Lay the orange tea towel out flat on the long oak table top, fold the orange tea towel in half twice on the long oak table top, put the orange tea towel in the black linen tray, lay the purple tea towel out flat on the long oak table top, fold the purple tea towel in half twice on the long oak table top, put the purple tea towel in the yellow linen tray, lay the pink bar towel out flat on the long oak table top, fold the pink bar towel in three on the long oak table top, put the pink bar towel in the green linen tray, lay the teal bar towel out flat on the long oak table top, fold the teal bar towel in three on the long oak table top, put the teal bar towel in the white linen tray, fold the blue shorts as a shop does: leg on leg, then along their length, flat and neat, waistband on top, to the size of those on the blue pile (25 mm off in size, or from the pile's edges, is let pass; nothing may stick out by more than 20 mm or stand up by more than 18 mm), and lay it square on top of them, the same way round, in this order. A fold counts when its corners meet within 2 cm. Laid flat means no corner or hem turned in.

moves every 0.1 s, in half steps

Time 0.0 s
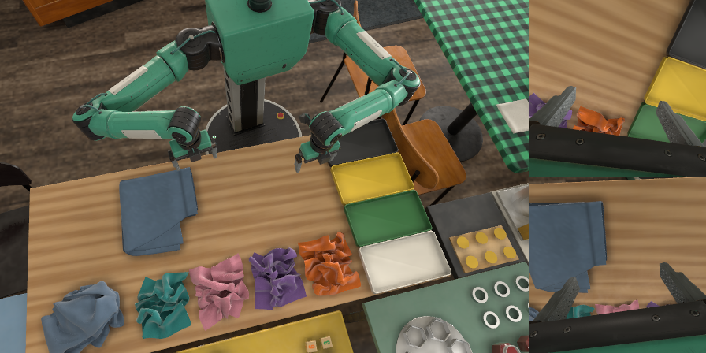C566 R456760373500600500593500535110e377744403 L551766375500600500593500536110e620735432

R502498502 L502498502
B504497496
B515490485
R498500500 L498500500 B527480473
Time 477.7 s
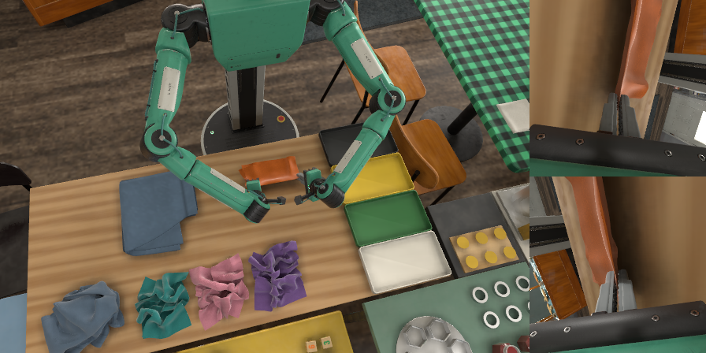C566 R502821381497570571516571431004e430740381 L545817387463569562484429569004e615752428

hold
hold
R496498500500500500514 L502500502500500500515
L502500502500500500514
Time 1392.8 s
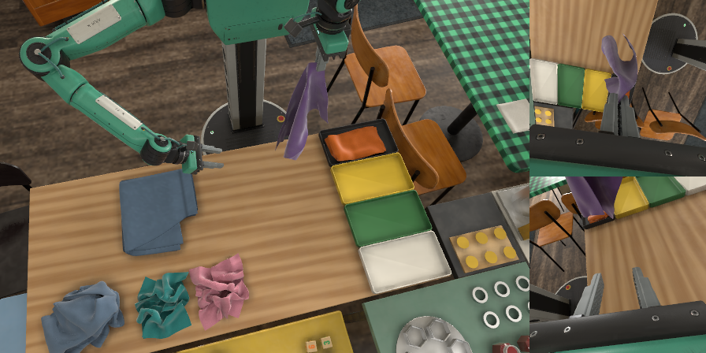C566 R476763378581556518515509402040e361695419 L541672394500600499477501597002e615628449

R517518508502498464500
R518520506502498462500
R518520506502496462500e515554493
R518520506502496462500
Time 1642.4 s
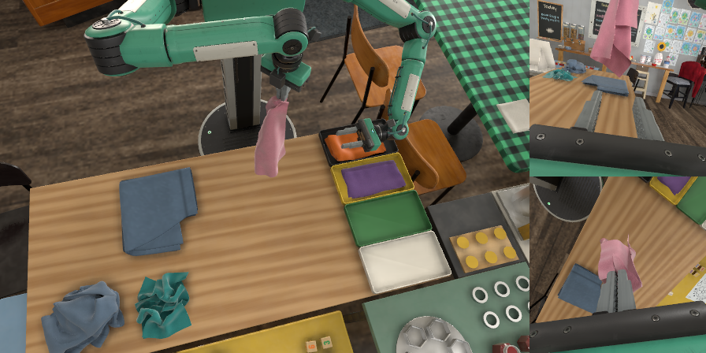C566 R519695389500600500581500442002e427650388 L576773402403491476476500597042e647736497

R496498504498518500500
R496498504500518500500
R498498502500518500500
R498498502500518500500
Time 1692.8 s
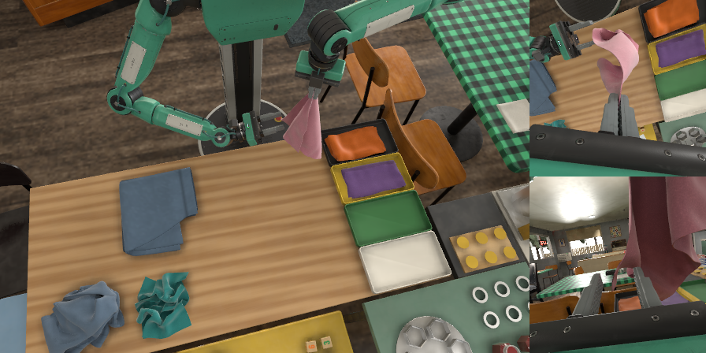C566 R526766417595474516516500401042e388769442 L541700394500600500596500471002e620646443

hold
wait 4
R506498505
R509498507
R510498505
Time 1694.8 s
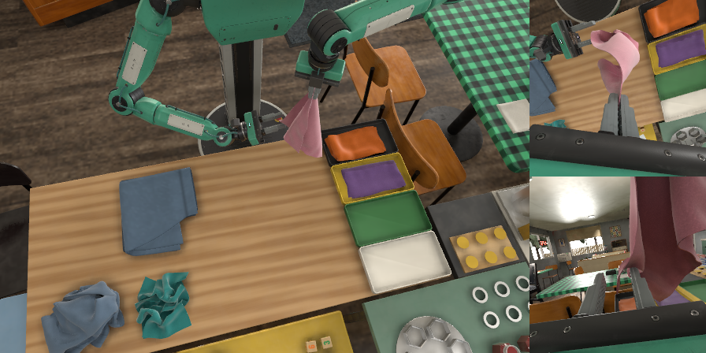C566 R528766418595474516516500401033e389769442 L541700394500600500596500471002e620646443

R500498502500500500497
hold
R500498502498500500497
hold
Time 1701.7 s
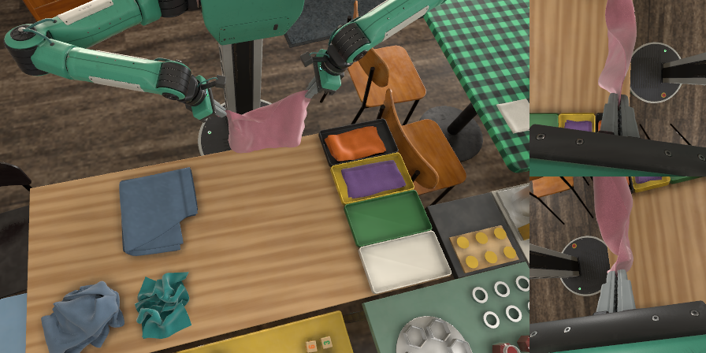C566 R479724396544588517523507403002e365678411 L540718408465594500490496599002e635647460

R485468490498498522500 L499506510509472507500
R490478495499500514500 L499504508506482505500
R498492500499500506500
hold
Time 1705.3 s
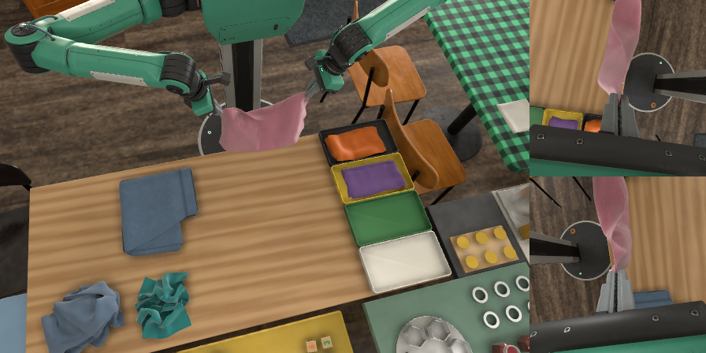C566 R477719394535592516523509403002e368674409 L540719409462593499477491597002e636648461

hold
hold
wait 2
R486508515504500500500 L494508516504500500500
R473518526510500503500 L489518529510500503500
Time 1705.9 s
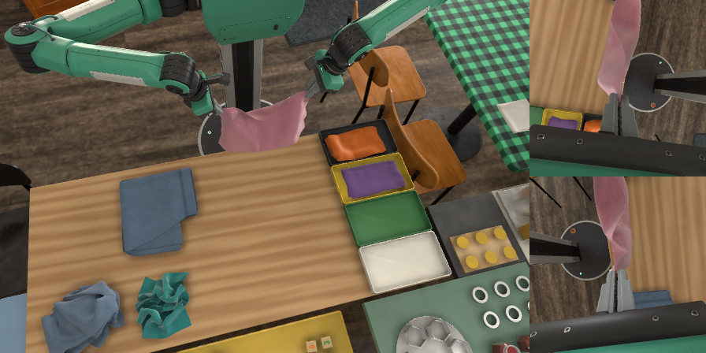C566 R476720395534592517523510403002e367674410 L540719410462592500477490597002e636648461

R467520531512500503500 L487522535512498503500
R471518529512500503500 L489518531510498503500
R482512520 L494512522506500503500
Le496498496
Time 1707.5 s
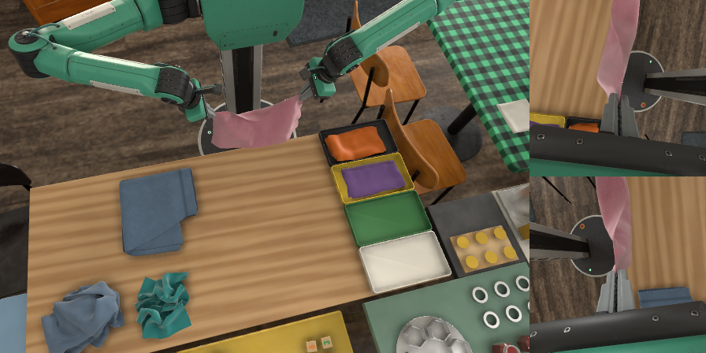C566 R470733400533591524522517404002e363685414 L538733415460591507477483596002e636658459

R500538504e502538498 L500538504e498540496
R500532504e502536498 L500534504e498538498
R500534504e502538498 L500536504e498540498
R500536502e502540496 L502536502e498542498
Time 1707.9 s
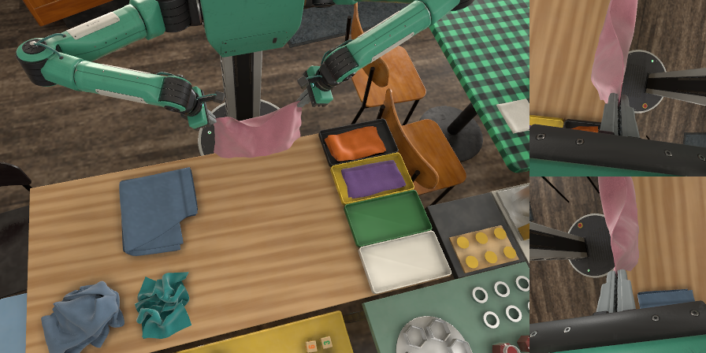C566 R470742400533591524522517404002e362693414 L537741416460591507477483596002e636666459

R500538502e502540496 L502538502e498542498
R502538502e502540496 L500538502e498542496
R502536502e502538496 L500536502e498540496
R500534502e502536498 L500534502e498538498
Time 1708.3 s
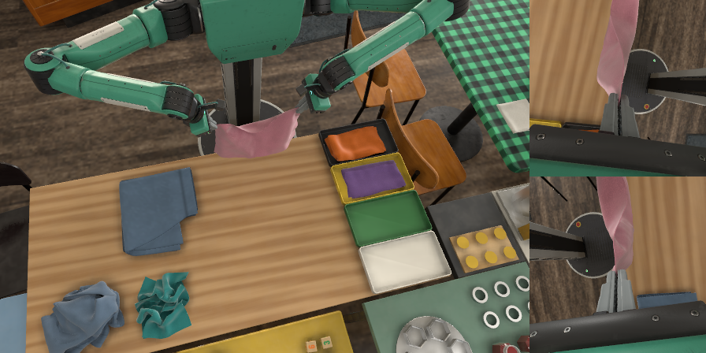C566 R470750400533591524522517404002e363702414 L538750415460591507477483596002e636674459

R500532502e502538498 L502532504e498538500
R500524504e502536498 L502524504e500536502
Le498522500
L500502502
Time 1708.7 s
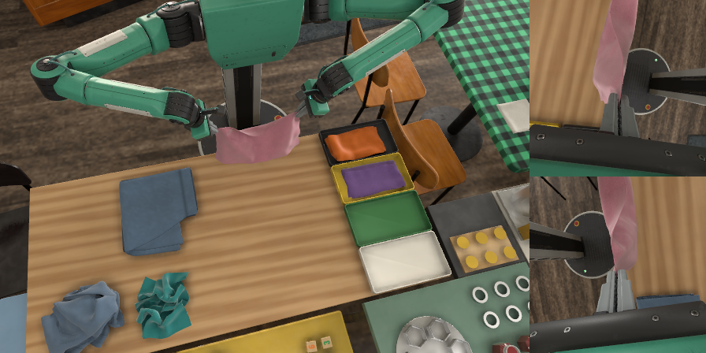C566 R470755400533591524522517404002e362708414 L538755416460591507477483596002e636681460

R502498502
hold
hold
hold
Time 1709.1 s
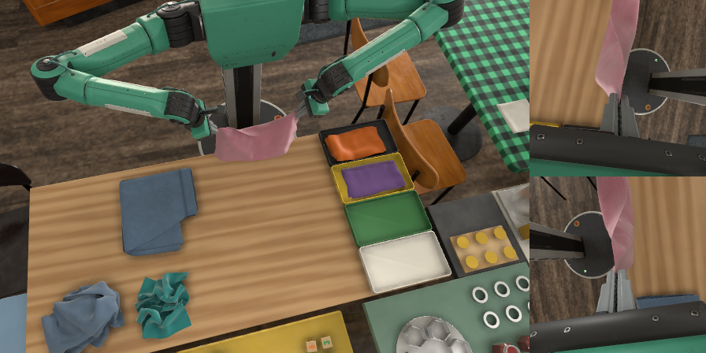C566 R470755400533591524522517404002e363708414 L538755416460591507477483596002e636680460

hold
hold
hold
hold
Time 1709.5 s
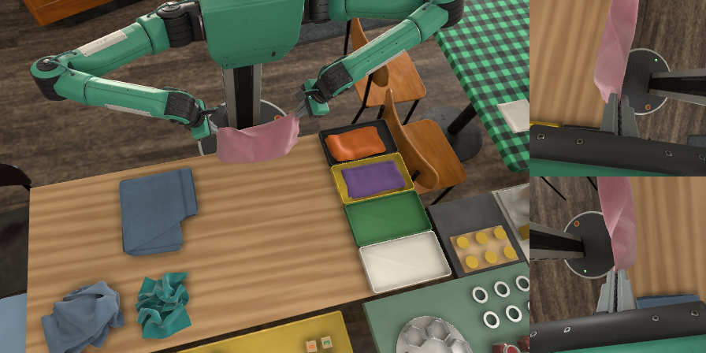C566 R470755400533591524522517404002e363708414 L537755416460591507477483596002e636680460

hold
hold
hold
hold
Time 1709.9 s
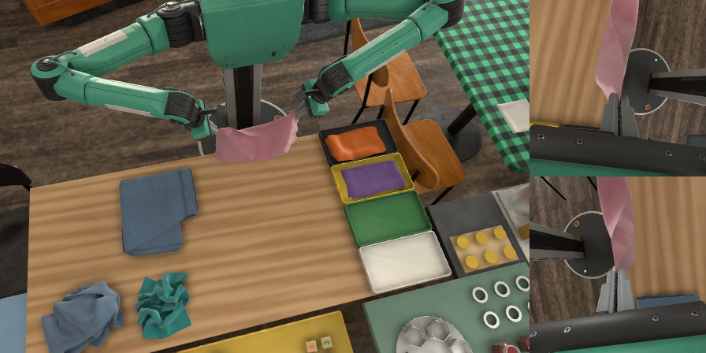C566 R470755400533591524522517404002e363708414 L538755416460591507477483596002e636680460

hold
hold
hold
hold
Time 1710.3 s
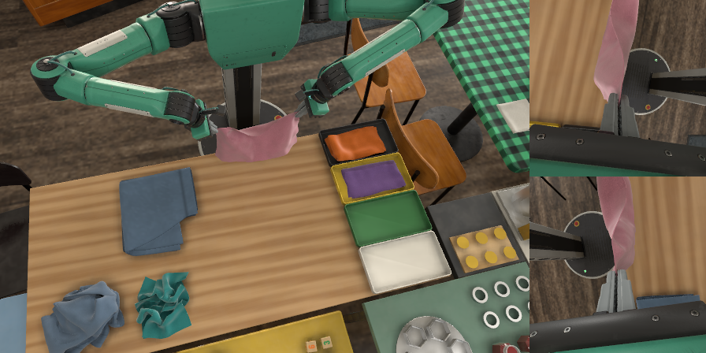C566 R470755400533591524522517404002e363708414 L538755416460591507477483596002e636680460

hold
hold
hold
hold
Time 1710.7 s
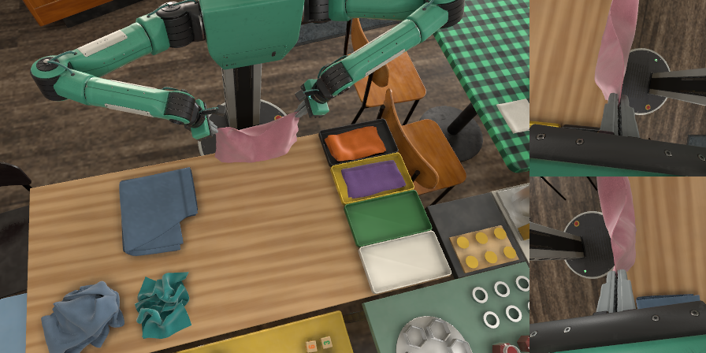C566 R470755400533591524522517404002e363708414 L538755416460591507477483596002e636680460

hold
hold
R492508519508500503500 L496506522508500501500
R486516537514500503500 L490516539514500503500
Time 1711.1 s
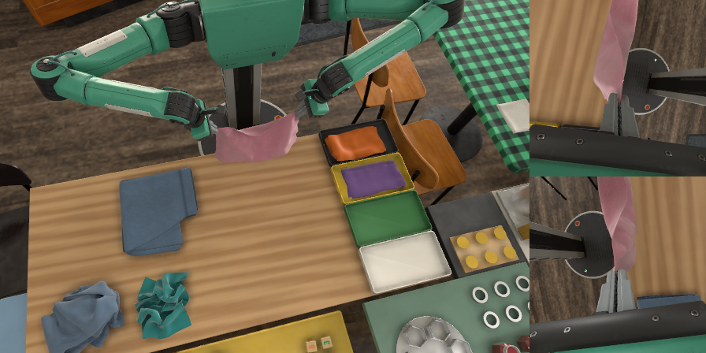C566 R469756401532591526522519404002e362708414 L537756417460591509477481595002e636681459

R484518545518500504500 L487520549518500504500
R486516545518500504500 L487520549518500504500
R486518545518498504500 L487520547518500504500
R486518545518498506500 L489522547518502506500
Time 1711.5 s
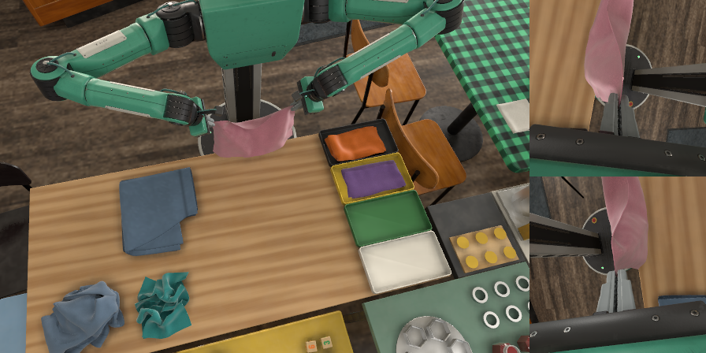C566 R466760410530588537522532408002e360711416 L534760427457588520477468592002e637685458

R484518545518500506500 L489520547518502506500e501516492
R484520543516500504500e491508509 L492520545516500504500e499514490
R488532539514500503500e495508506 L492530537514500503500e499520486
R493546529510500503500 L493544527510500503500e498528482
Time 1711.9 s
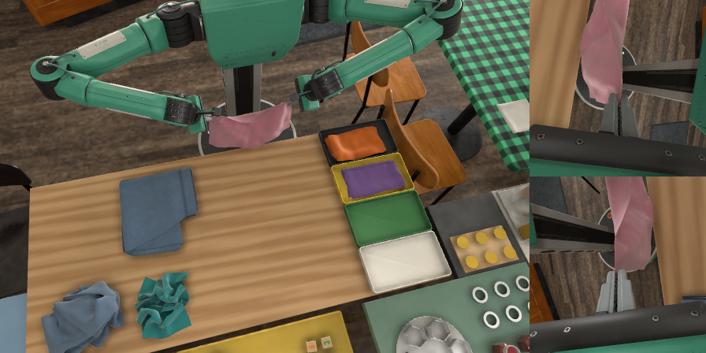C566 R463766419527584547521543412002e358713418 L532766436455584530479457588002e637688456

R496554524508500503500 L496554524508500501500
R496550520508500501500 L496554522508500501500
R494548522508500501500 L496552524508500503500
R494550523508500503500 L496550524508500503500
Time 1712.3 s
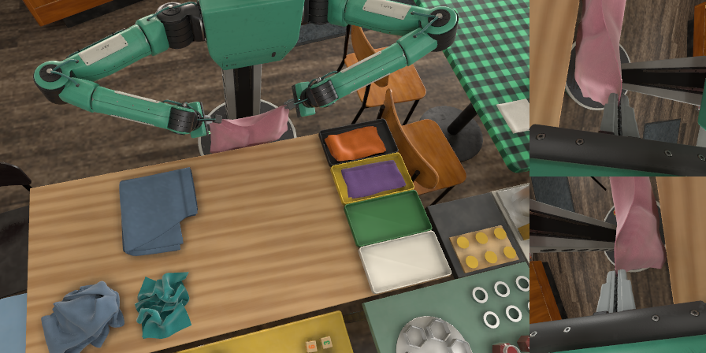C566 R461777423526581553520549415002e358718418 L531777440453581536480451585002e636695451

R494550522508500503500 L498550524508500501500
R494546520506500503500e505512492 L498548520506500501500
R497528514504500500500 L499530512504500502500
R499508506
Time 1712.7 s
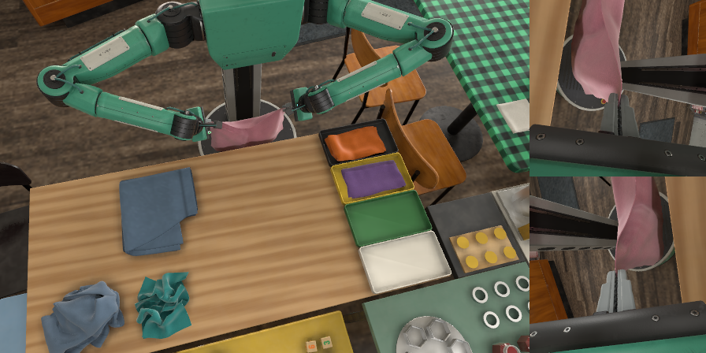C566 R460786427525579557520553418002e359721417 L531787444453579540481447582002e636702448

hold
hold
hold
hold
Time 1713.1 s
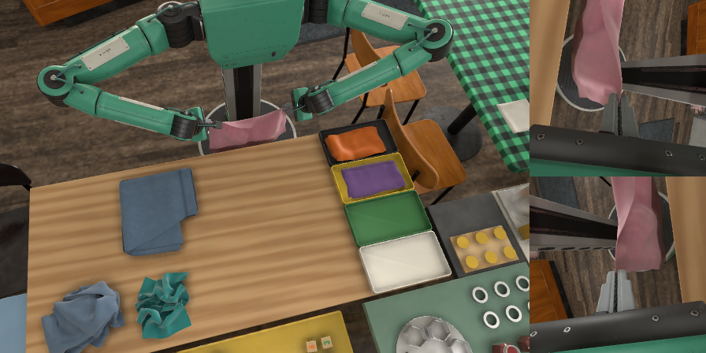C566 R460787427525578557520553418002e359721417 L531787444452578540481447582002e636702448

hold
hold
hold
hold
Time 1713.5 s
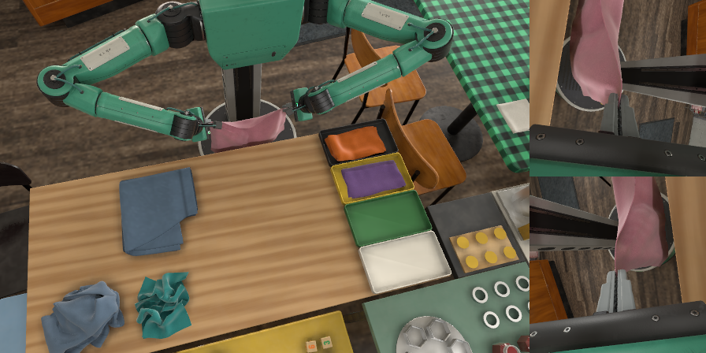C566 R460787427525578557520553418002e359721417 L531787444452578540481447582002e636702448

hold
hold
hold
hold
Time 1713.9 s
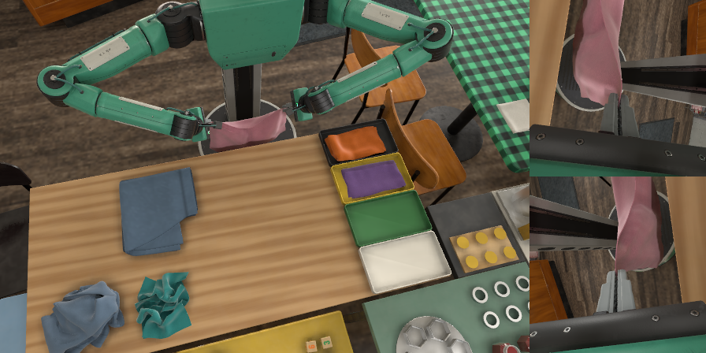C566 R460787427525578557520553418002e359721417 L531787444452578540481447582002e636702448

hold
hold
hold
hold
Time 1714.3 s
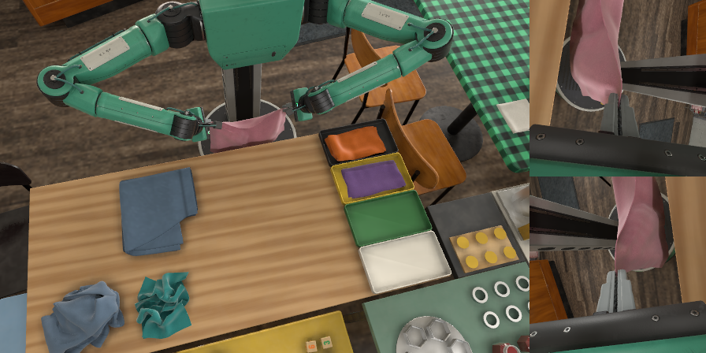C566 R460787427525578557520553418002e359721417 L531787444452578540481447582002e636702448

hold
hold
hold
hold
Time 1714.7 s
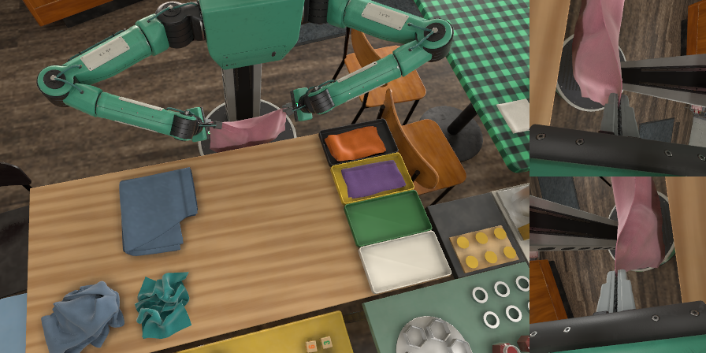C566 R460787427525578557520553418002e359721417 L531787444452578540481447582002e636702448

hold
hold
hold
hold
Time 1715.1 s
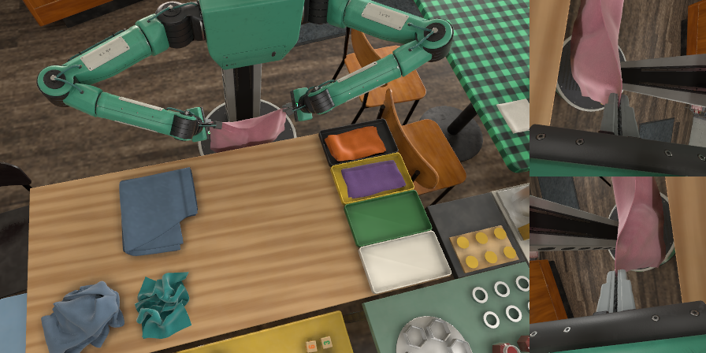C566 R460787427525578557520553418002e359721417 L531787444452578540481447582002e636702448

hold
hold
hold
hold
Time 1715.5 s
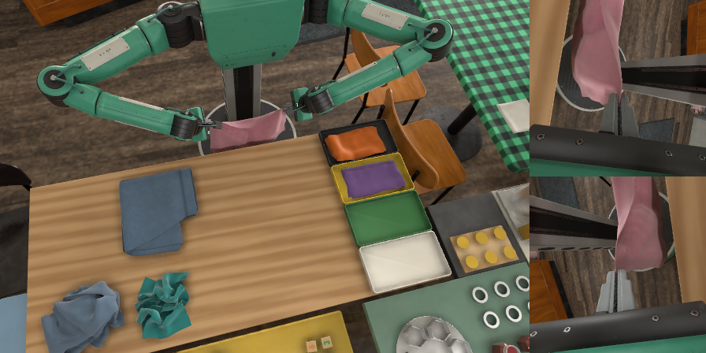C566 R460787427525578557520553418002e359721417 L531787444452578540481447582002e636702448

hold
hold
hold
hold
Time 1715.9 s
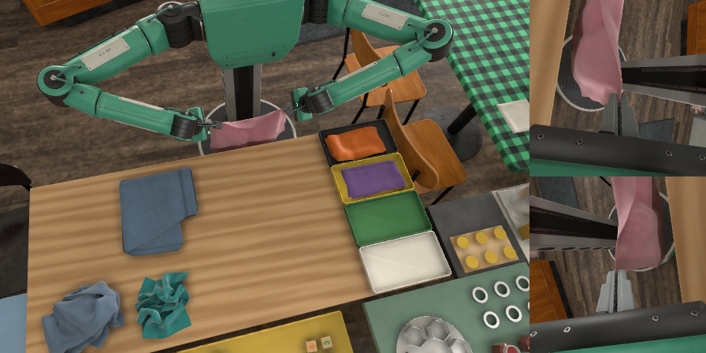C566 R460787427525578557520553418002e359721417 L531787444452578540481447582002e636702448

hold
R502500500 L502500500
R503506490500498502500 L503506490500500498500
R506512478500498504500 L506512478500502496500
R507516471499498506500 L507516473503504494500
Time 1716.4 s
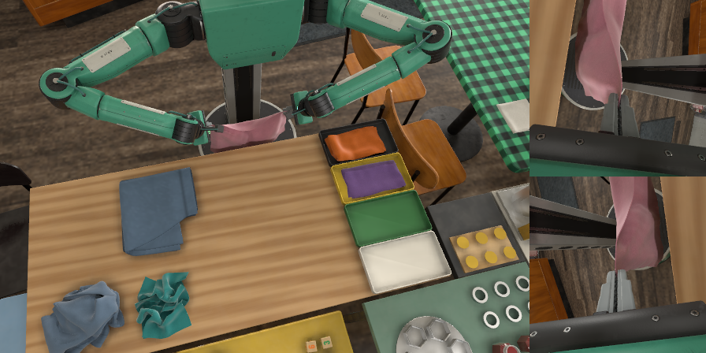C566 R461788424523579557520554418002e360722415 L531789440454579540481447582002e635702446

R507516471499496506500 L509514473
R507514473499496506500 L509514473500502496500e486504483
R507514475 L509514473501502494500e484502480
R507514475498498504500 L509516473503504494500e484506480
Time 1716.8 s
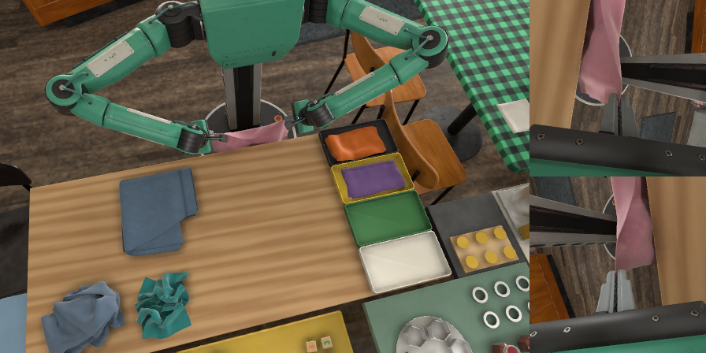C566 R462792417519580557520554418002e365722409 L533792434458580543480446582002e632703443

R505514472499496506500 L509516473502504496500e487510485
R507514471499496506500 L511514473500502496500
R509514471500498504500e526500476 L511516473500502496500
R509516473e524498478 L509516475502502498500
